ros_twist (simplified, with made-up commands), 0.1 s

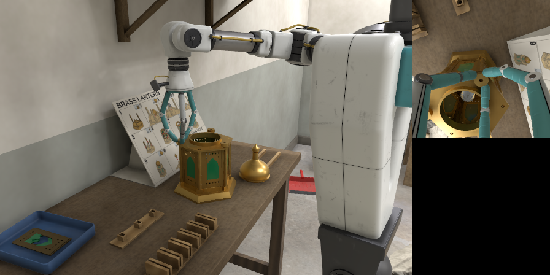R 556 -187 176, -1 0 -100, 78 -63 0, 18, tips 0 -15 199, 14 1 198, -9 14 199. Base. Camera -82 499 511, 59 -74 -33, -79 -62 -1

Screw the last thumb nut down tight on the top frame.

twist: {linear: {x: 0.000, y: 0.000, z: 0.000}, angular: {x: 0.00, y: 0.00, z: 0.00}}
gripper: {position: 0.003}
thumb: {thumb_x: 0.000, thumb_y: 0.000, thumb_z: 0.000}
index: {index_x: 0.002, index_y: 0.013, index_z: 0.004}
middle: {middle_x: 0.005, middle_y: -0.014, middle_z: -0.009}
cmd_vel: {linear: {x: 0.000, y: 0.000}, angular: {z: 0.00}}
